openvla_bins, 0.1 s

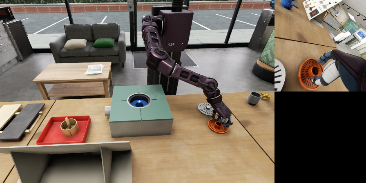R 402 145 725, 1 82 57, 71 39 -58, 44, tips 13 12 104, 20 68 105, 5 68 105, -8 34 55, -18 33 50. Base. Camera 567, -1 -82 -57

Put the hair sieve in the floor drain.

128 130 129 128 128 128 123 128 129 128 128 127 128 128 127 128 128 128 128 128 128 128 128 128 128
